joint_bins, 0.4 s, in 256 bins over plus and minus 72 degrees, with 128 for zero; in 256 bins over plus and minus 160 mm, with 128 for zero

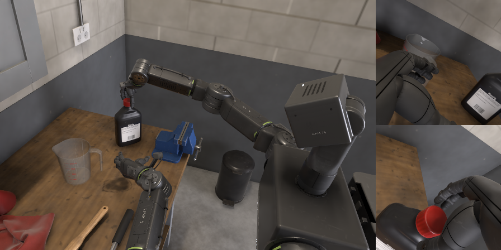R joints 95 43 -84 49 59 -74 48, 686 -456 222, 0 0 -100, 76 -65 0, 57, tips 13 5 105, 20 75 106, 5 74 106, -9 35 49, -18 34 45. L joints 64 12 -79 99 5 -49 141, 547 -183 180, 20 -92 -34, -98 -21 0, 81, tips 12 8 103, 18 -87 105, 3 -88 105, -11 -88 102, -23 -86 87. Torso joints 766. Camera 270 478 823, 13 -81 -57, -97 -23 11

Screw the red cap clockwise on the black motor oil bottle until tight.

129 128 129 128 129 127 126 216 128 125 128 128 130 128 128 131 128 128 128 130 129 128 129 128 128 128 128 128 128 128 255 128 128 128 128 128 128 128 128 128 128 128 128 128 128 128 128
